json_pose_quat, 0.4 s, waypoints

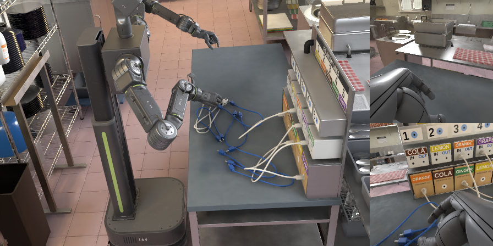R 434 -70 154, 35 65 -67, 88 -47 0, 15, tips 13 20 104, 13 58 105, 5 36 62, -8 33 55, -18 33 50. L 446 355 228, 42 -50 -76, -77 -64 0, 17, tips 13 -19 104, 13 -60 105, 5 -37 62, -8 -34 56, -18 -33 50. Base. Camera 412 -1790 1178, -7 83 -55, 100 2 -9
{"right": {"position": [0.434, -0.070, 0.154], "rotation": [0.208, -0.782, -0.471, -0.350], "gripper": 0.015, "thumb": [0.013, 0.020, 0.104], "index": [0.013, 0.058, 0.105], "middle": [0.005, 0.036, 0.062], "ring": [-0.008, 0.033, 0.055], "little": [-0.018, 0.033, 0.050]}, "left": {"position": [0.446, 0.355, 0.228], "rotation": [0.145, 0.851, -0.396, 0.313], "gripper": 0.017, "thumb": [0.013, -0.019, 0.104], "index": [0.013, -0.060, 0.105], "middle": [0.005, -0.037, 0.062], "ring": [-0.008, -0.034, 0.056], "little": [-0.018, -0.033, 0.050]}, "base": [0.000, 0.000, 0.000]}

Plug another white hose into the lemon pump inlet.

{"right": {"position": [0.396, 0.082, 0.093], "rotation": [0.245, -0.730, -0.550, -0.325], "gripper": 0.014, "thumb": [0.013, 0.021, 0.104], "middle": [0.005, 0.037, 0.061]}, "left": {"position": [0.446, 0.356, 0.228], "rotation": [0.146, 0.851, -0.396, 0.313], "index": [0.013, -0.059, 0.105], "little": [-0.018, -0.033, 0.051]}}
